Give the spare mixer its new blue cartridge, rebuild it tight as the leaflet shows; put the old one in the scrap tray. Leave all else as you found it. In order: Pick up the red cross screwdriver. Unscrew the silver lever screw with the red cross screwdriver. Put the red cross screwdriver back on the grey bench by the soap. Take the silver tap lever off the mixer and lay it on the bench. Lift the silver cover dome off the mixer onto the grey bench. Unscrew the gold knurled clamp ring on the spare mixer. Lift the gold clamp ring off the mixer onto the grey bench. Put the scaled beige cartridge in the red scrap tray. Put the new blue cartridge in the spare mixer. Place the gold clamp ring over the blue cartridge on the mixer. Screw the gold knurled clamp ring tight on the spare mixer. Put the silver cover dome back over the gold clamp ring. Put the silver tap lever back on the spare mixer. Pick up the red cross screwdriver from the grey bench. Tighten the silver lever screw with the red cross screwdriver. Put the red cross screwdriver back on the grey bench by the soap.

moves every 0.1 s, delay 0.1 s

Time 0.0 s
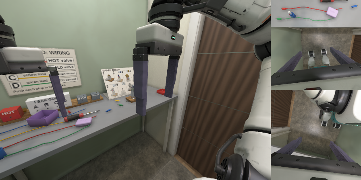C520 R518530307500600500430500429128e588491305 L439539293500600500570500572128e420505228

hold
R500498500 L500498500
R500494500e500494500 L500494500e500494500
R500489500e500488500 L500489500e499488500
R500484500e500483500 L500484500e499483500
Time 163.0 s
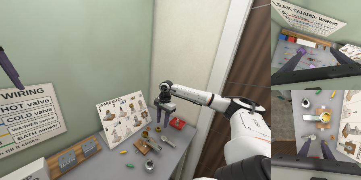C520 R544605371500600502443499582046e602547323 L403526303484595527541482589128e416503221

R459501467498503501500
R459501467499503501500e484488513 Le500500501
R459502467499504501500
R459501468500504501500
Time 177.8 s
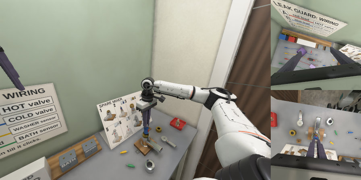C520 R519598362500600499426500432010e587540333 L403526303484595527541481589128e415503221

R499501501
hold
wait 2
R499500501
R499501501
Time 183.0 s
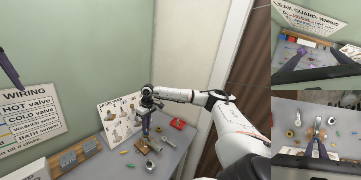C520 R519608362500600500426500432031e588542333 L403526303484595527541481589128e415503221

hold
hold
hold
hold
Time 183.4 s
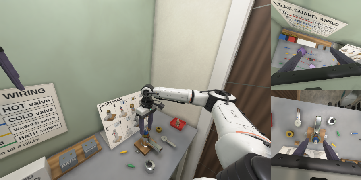C520 R519608362500600500426500433067e588542333 L403526303484595527541481589128e415503221

R500497500
R501493501
R504489505500503500500
R509487510500506500500
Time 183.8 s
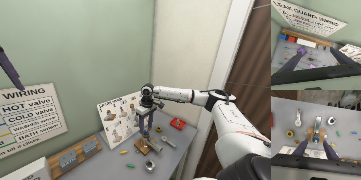C520 R519606362500600500426500432067e588542333 L403526303484595527541481589128e415503221

R517488517500510500500
R524492523500513500500
R528502528500516500500
R528514530500519500500
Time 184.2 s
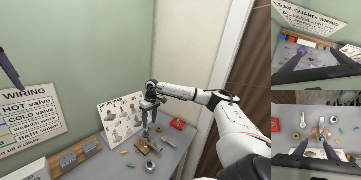C520 R526601370500600500417500444067e590542332 L403526303484595527541481589128e415503221

R526524529500520500500
R524530528501520500500
R524533526501519500500
R524533525500519499500
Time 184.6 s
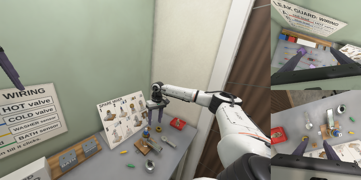C520 R538611383499600499404499471067e592544331 L403526303484595527541481589128e415503221

R521532522501517499500
R518529518501514500500
R513521513501510500500
R508513509501507500500e496498502 Le500501500
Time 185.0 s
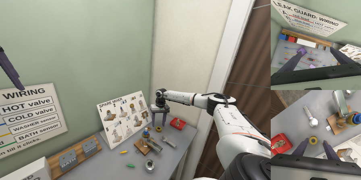C520 R548626393500600499400500499067e589547332 L403526303484595527541481589128e415503221

R504506504
hold
hold
hold
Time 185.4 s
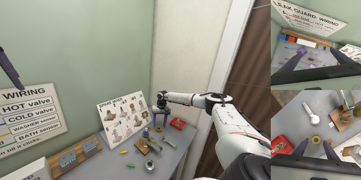C520 R550628395500600499400500503067e589546333 L403526303484595527541481589128e415503221

hold
hold
R499500500
hold
R499500500
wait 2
R500503500
R500507501
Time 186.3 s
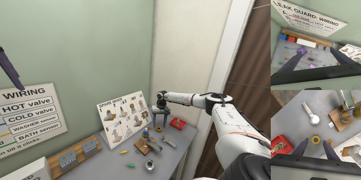C520 R549628395500600500400500503067e588546333 L403526303484595527541481589128e415503221

R500511501
R500514500
R501515500
R501513500
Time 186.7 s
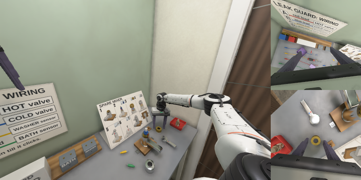C520 R549633395500600500400500503067e587547333 L403526303484595527541481589128e415503221

R500509500
R500505499
R500502499
R500501500
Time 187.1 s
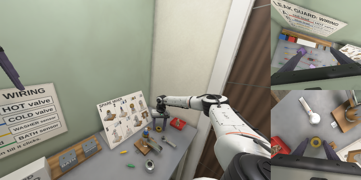C520 R549637395500600500400500503067e587547334 L403526303484595527541481589128e415503221

hold
hold
R500500500500500500468
hold
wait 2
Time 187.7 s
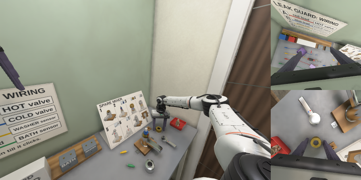C520 R549637395500600500400500503067e587547334 L403526303484595527541481589128e415503221

hold
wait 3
R500499499
R500496498
R500492499
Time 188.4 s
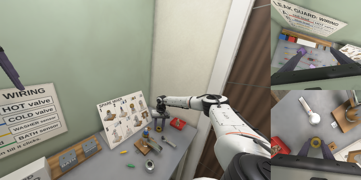C520 R549637394500600500400500503044e587547333 L403526303484595527541481589128e415503221

R498485498500497500500
R494478494500494500500
R488471490500489500500
R484466486499484500500
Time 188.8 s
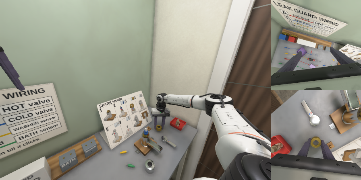C520 R547629392500600500400500496044e590546332 L403526303484595527541482589128e415503221

R481464482499481500500
R480463479500478500500
R480462478500477500500
R479463477499477500500
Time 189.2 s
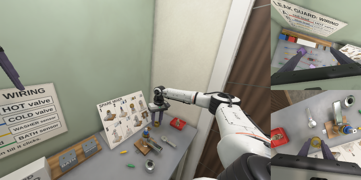C520 R539613384499600501406500466044e592544330 L403526303484595527541482589128e415503221

R476470475499477499500
R474477472499477500500
R473485471499478500500
R473493471499480500500
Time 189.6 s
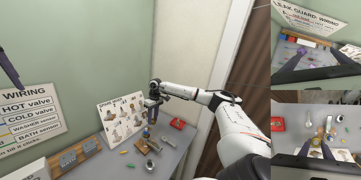C520 R530601374500600500421500438044e591543331 L403526303484595527541482589128e415503221

R477502476499484500500e492495504
R483509483499488500500
R491512491500493501500
R497513496
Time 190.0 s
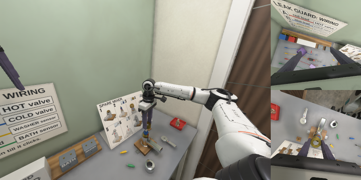C520 R520601364501600500440500420044e588541333 L403526303484595527541482589128e415503221

R499509498
R499505500
hold
R500500500
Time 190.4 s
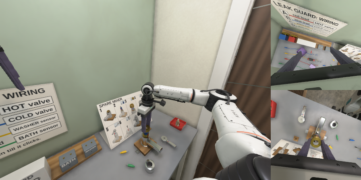C520 R519605363500600500441500419044e588542333 L403526303484595527541481589128e415503221

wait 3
R500501499
R500503499
R501507499
R501510499
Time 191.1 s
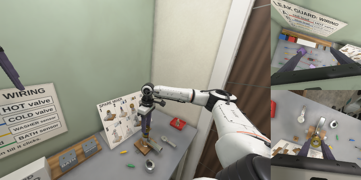C520 R519606362500600500441500419044e588542333 L403526303484595527541481589128e415503221

R500509499
R499506500
R499503500
hold
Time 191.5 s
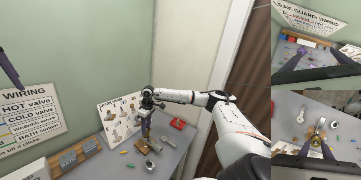C520 R519610362500600500441500419044e588543333 L403526303484595527541481589128e415503221

hold
R500500500500502500500
R500501501500506500500
R500504501500514500500
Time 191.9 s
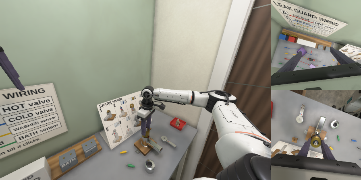C520 R519610362500600500439500421044e588543333 L403526303484595527541481589128e415503221

R500505500500521500500
R500504500500520500500
R500503500500515500500
R500502500500508500500
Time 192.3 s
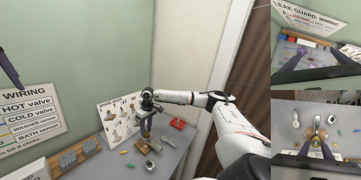C520 R519612362500600500420500440044e588543333 L403526303484595527541481589128e415503221

hold
hold
R500501499500511500500
R500501499500525500500
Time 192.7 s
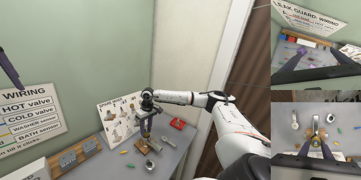C520 R519613362500600500416500446044e588543333 L403526303484595527541481589128e415503221

R500502499500538500500
R500502499500549500500
R500503499500553500500e499497499
R500502499500554500500
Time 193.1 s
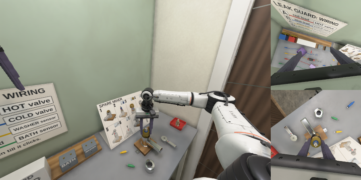C520 R519613362500600500401500517045e588543333 L403526303484595527541481589128e415503221

R500502499500554500500
R500502499500554500500
R500502500500554500500
R499502500500554500500
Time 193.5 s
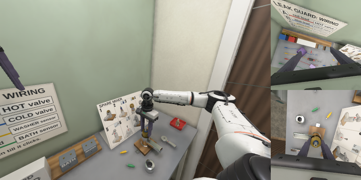C520 R519613362500600500437500578045e588543333 L403526303484595527541481589128e415503221

R499502500500554500500
R499502500500554500500
R499502500500554500500e500497499
R499502500500554500500e500497500
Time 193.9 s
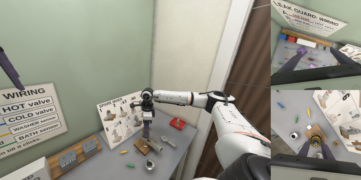C520 R519613363500600500525500597045e588543333 L403526303484595527541481589128e415503221

R499502500500554500500e500499500
R499502500500554500500
R499502501500554500500
R499502501500554500500
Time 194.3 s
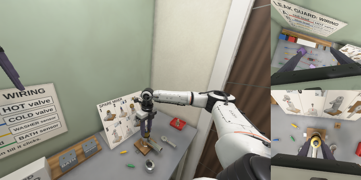C520 R519613363500600500589500546045e588543333 L403526303484595527541481589128e415503221

R499502501500554500500
R499502501500554500500
R499502501500555500500
R499502501500555500500e499498500
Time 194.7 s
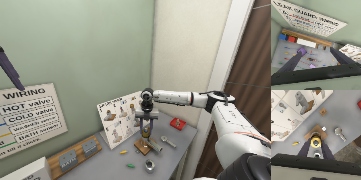C520 R519613363500600500594500466045e588544333 L403526303484595527541481589128e415503221

R500501501500554500500e500496499
R500501501500554500500
R500501501500554500500
R500502501500552500500
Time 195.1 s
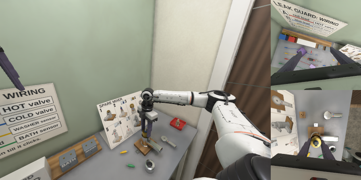C520 R519613363500600500538500407045e588543333 L403526303484595527541481589128e415503221

R500502500500542500500
R500502500500530500500
R500502500500517500500
hold
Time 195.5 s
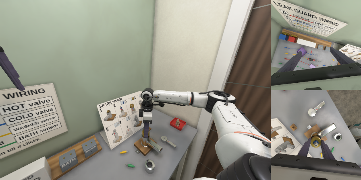C520 R519613362500600500492500400044e588543333 L403526303484595527541481589128e415503221

hold
R500502500500499500515
R500502500500499500513
hold
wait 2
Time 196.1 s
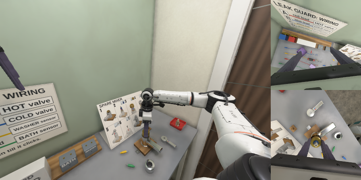C520 R519613363500600500490500401048e588543333 L403526303484595527541481589128e415503221

hold
R501500500500498500500
R501500500500489500500
R500500500500477500500
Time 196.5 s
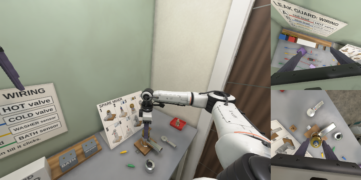C520 R519614362500600500491500400057e588544333 L403526303484595527541481589128e415503221

R500500500500463500500
R499500500500452500500
R499499500500447500500e498497500
R500500500500446500500e499496500
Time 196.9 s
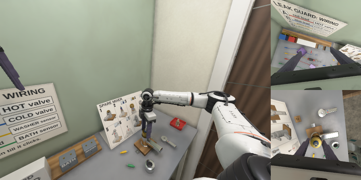C520 R519614363500600500552500415058e588543333 L403526303484595527541481589128e415503221

R500500500500447500500
R500500500500447500500
R500500500501447500500
R500500500500447500500
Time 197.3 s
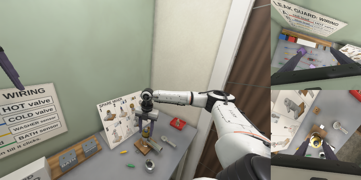C520 R519613363501600500596499471058e588543333 L403526303484595527541481589128e415503221

R500500500500447500500
R500500500500447500500
R501500500500447500500
R500500500500446500500e501497499
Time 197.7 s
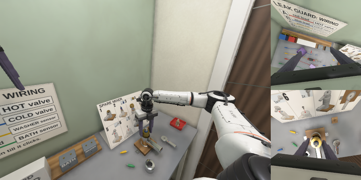C520 R519613363500600501581499558058e588544333 L403526303484595527541481589128e415503221

R500500500500446500500
R499499500500447500500
R500500500500447500500
R500500500500447500500
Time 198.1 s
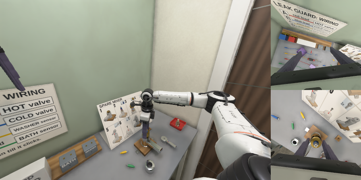C520 R519614362500600501522499598058e588544333 L403527303484595527541481589128e415503221

R500500500500447500500
R500500500499447500500
R501500500500447500500
R501500500500447500500e500497500 Le501500500
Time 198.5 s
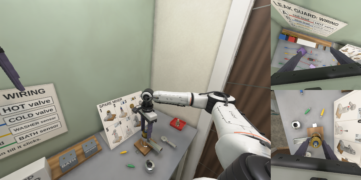C520 R519614362499600500444500583058e588544333 L403527303484595527541481589128e415503221

R500500500500447500500
R500500501500446500500
R500501500500446500500
R500500500500447500500
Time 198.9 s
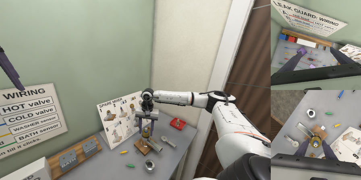C520 R519614362499600500401499515058e588544333 L403527303484595527541481589128e415503221

R500500500500447500500
R501500500500449499500
R500500500500458499500
R499499500500470500500
